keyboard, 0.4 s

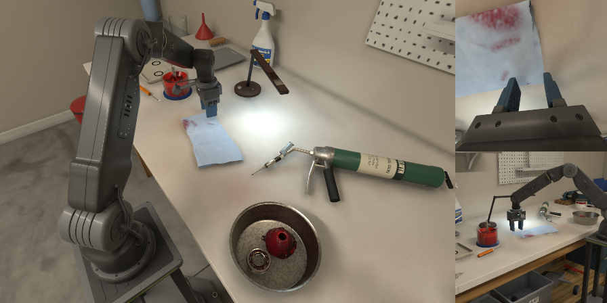R -76 500 688, 0 100 -1, -39 1 92, 43. Camera 530, -1 72 69, 100 2 0

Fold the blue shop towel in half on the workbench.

> a3 f5 w8 q1 x27
